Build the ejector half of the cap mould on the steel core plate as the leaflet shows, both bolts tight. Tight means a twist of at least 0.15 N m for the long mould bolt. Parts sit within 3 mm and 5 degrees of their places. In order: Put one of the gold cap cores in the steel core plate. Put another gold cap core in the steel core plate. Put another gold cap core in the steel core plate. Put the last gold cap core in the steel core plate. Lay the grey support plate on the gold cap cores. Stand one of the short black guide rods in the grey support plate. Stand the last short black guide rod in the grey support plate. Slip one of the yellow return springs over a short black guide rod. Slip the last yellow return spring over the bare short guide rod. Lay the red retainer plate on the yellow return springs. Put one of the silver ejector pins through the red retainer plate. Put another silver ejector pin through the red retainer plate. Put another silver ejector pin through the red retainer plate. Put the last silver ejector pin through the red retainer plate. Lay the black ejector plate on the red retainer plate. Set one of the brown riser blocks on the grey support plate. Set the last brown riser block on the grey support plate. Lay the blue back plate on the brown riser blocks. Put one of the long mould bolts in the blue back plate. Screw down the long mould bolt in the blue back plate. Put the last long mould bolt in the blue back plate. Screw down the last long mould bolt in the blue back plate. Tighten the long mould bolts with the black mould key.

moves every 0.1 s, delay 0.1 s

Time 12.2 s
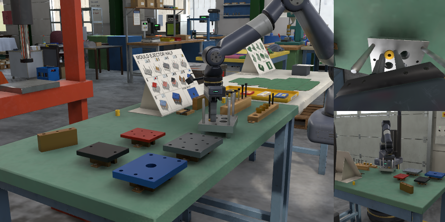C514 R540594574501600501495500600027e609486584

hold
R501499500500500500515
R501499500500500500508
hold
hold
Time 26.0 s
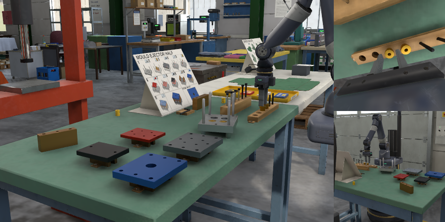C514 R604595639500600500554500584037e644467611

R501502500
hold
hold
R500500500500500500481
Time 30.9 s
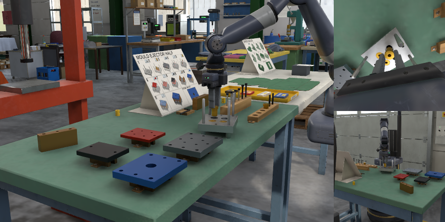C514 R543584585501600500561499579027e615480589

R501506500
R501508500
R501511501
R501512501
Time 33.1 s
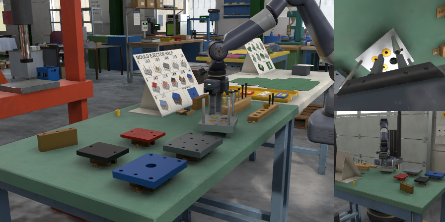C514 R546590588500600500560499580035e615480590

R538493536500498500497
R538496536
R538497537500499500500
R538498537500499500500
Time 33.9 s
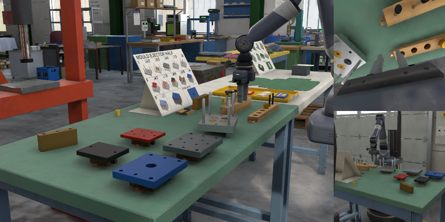C514 R578586618500600500557500582037e637467602

R538501537500499500500
R537502536500498500500
R538504537
R536506536501499499500
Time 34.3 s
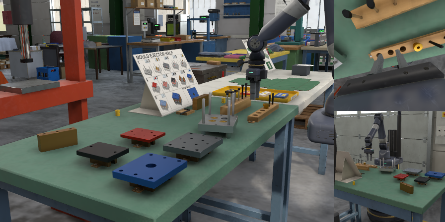C514 R595587634500600499555501583037e646465606

R534508534501499499500
R525511524
R515512515501499500500
R506508507
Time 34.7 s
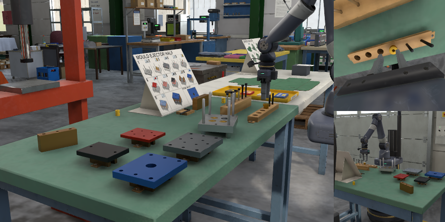C514 R609590647500600499554500584037e649465612

hold
hold
R500499500
hold
hold
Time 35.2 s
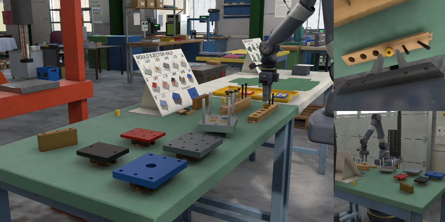C514 R610592649500600500553500585037e648466613

hold
R499500500
hold
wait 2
R501504499
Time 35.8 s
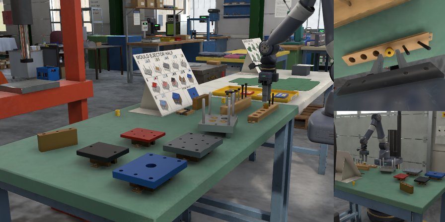C514 R610592649500600500553500585037e648466613

R502507499
R501508499
R501507500
R501505500
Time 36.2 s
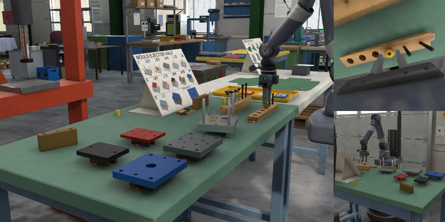C514 R610595649500600500553500585037e647467615

R501503500
hold
R500501500
R500500500500500500481
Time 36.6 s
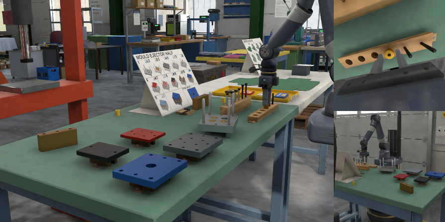C514 R610596649500600500553500585037e646467616

hold
R501500500
hold
R501500500
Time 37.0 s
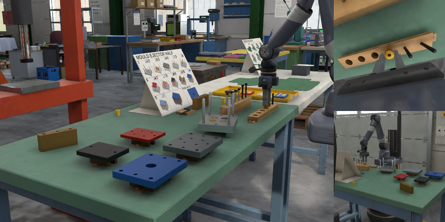C514 R610596649500600500553500585027e646467616

R501497500
R501493500
R500486500
R500480500
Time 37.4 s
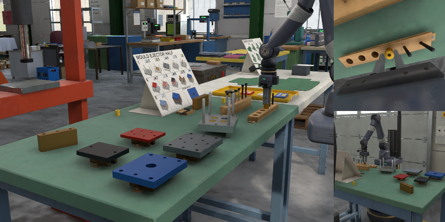C514 R611595649500600500553500585027e646467615

R500481500
R500486500
hold
R501498500
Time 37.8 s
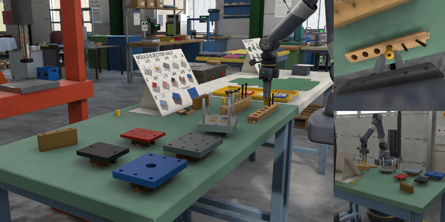C514 R610588649500600500553500584027e651465611

hold
hold
R497492496500499500500
R492484489500497500500
R482477478500494500500
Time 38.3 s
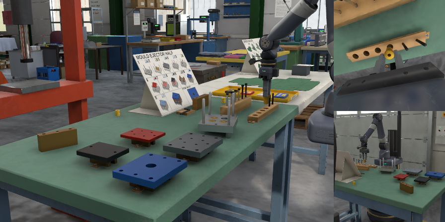C514 R609586648500600500553499585027e652464610

R474475469500492500500
R470475463499491500500
R469477461499490500500
R467478461499490500500
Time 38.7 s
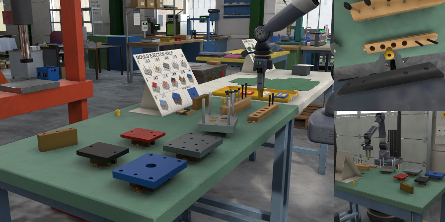C514 R598575634501600501542499591027e654462602

R467479461499490501500
R468480461499489501500
R467480460500489500500
R466482460500490500500
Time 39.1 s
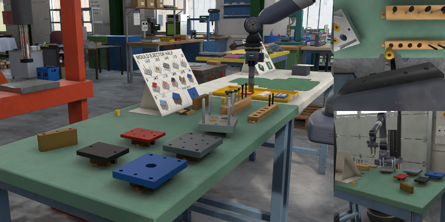C514 R583566617500600501527499596027e653462597

R465484459499489500500
R466486460499489500500
R466488459499489501500
R466494458500489501500
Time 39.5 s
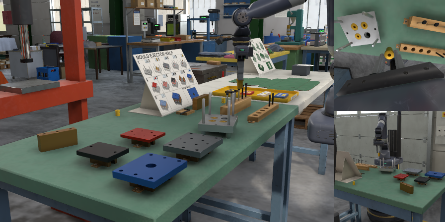C514 R568560600501600501512499599027e646464594

R467502460500490500500
R471516466499491500500
R480529476499493501500
R491541488
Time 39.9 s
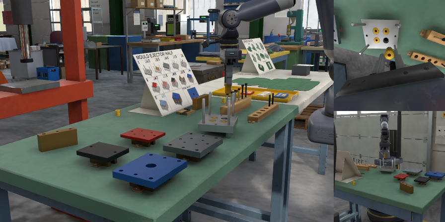C514 R554564584501600501497499600027e633469589

R498547497
R501540501
R501526501500500500500
R501512501
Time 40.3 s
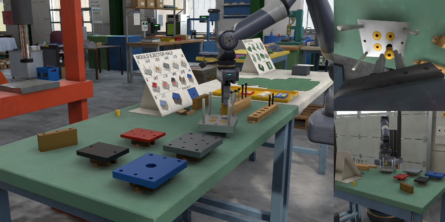C514 R552582582500600501495499600027e623474588

R502504501
hold
hold
hold
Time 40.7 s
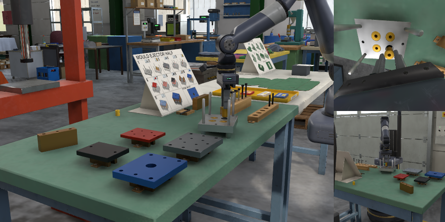C514 R553584582500600501495499600027e621475587

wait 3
R502498501
hold
R501499501
hold
R501500501
R501502501
R500505501
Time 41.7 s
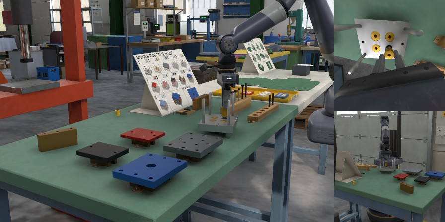C514 R553584582500600501495499600027e622475588

R501507501
R501509501
R501512501
R501512500
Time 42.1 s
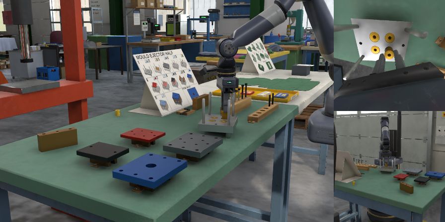C514 R553588582501600501495499600027e620476588

R501511500
R501510500
R501507501
R501503501
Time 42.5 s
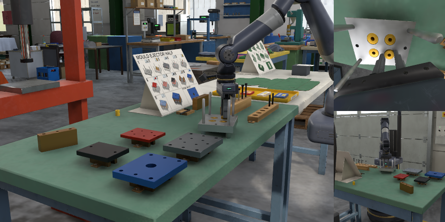C514 R553594582501600501495499600027e617478587

hold
hold
hold
R501499500500500500515
R501499500500500500508
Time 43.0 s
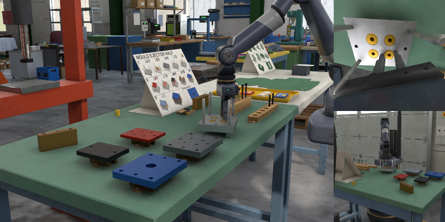C514 R553594582500600501495499600027e616479587

hold
hold
R501495501
R501486501
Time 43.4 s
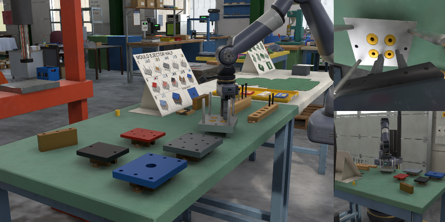C514 R553594582501600501495499600035e616479587

R501472498501499501500
R500458494503498502500
R498452488507496505503
R497455480512494507500
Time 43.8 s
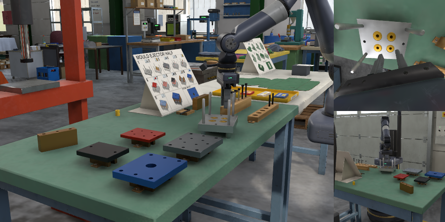C514 R552580580498600504493496600036e622475587

R495462473515493509496
R494472470516492510500
R494482469517491510500
R494489469517490511500
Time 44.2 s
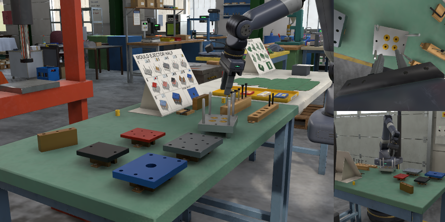C514 R549566568484595525484472595034e631471579

R494493468518490511500
R494496468518491511500
R494498467517491511500
R494499467517490511500
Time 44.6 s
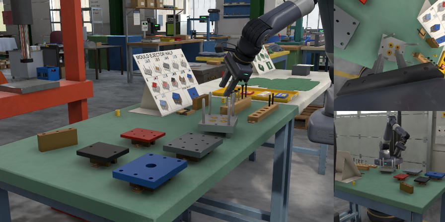C514 R546563554464581546478445581034e631473568

R494501467518490510500
R494502468517491510500
R494503467517491511500
R494502466517491511500
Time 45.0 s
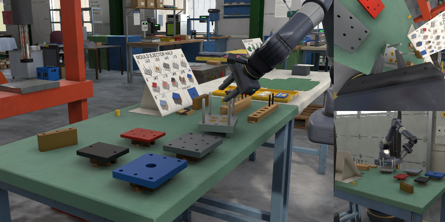C514 R543564539446561558478423560034e628480555

R495503465518491511500
R495503465518490511500
R494504465518490511500
R494504465517490511500
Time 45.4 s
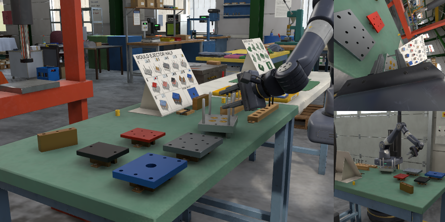C514 R540565523430534563485407534034e626491540

R495506465517491511500
R496508465517491510500
R496511470515492509500
R497512479510494507500
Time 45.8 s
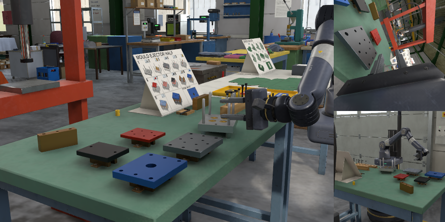C514 R538569508419508558496400508034e624506528

R498509490505497504500
R500504497502498501500
hold
R501499501500500500500
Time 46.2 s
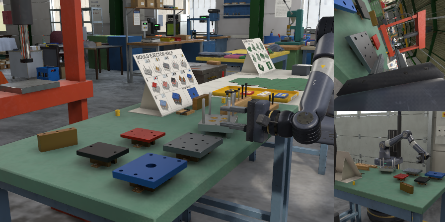C514 R537572503416500554501400500034e623515524

hold
hold
R500509501
R500519501
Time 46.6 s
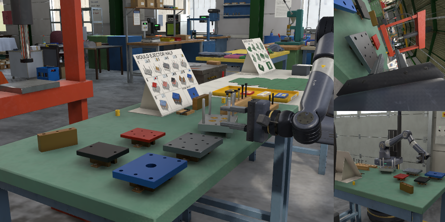C514 R537572503416499555501400500034e623515524

R500530501
R500536501
R499536501
R498529502
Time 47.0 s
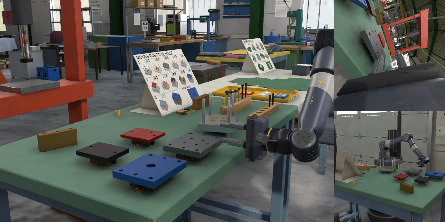C514 R537586504416499555501400500034e621523521

R496525505
R492522507
R487513509
R484505511
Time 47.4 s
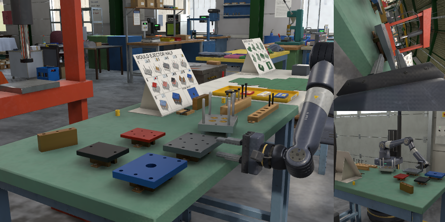C514 R534597505416499555501400500034e618533520

R485502510
R489500508
R493499506
R496499503
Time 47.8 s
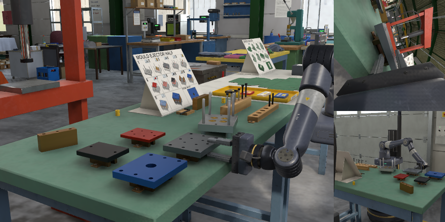C514 R528598509416499555501400500034e614535522

R498499502
R499499502
hold
hold
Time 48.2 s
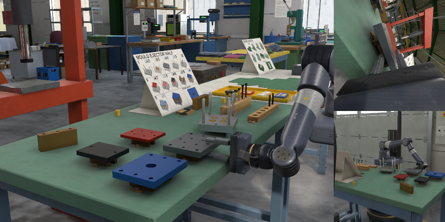C514 R527598510416500555501400500034e613535523

R500499501500500500475
hold
hold
hold
hold
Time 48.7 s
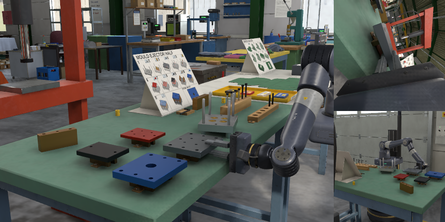C514 R527598510416500555501400500018e613535523

hold
R501498500
R501495500
R501488500
R501480501
R501476501
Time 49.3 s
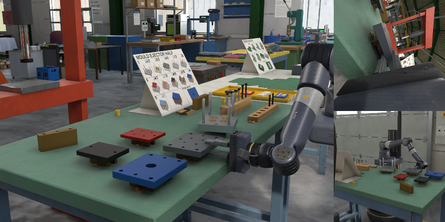C514 R527597510416502554499400501018e614533523

R501479501
R501485501
R501492501502500503500
hold
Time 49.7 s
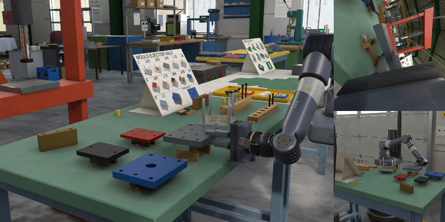C514 R527589510416502554499400501018e615527524

hold
hold
R500496501501500503500
R500495501
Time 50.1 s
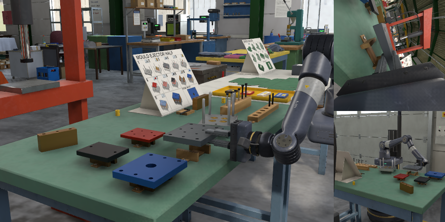C514 R527589510416501554500400500018e615527524

R501489502
R503479504
R506466512501499502500
R510460522501497502500
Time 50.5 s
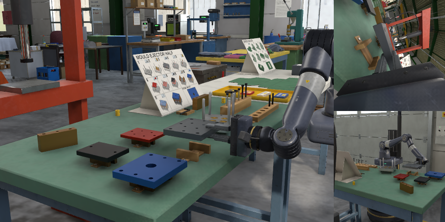C514 R528584511416500554500400501018e615524525

R514460532502496503500
R517468539502496502500
R518474542501496502500
R520478546501496502500
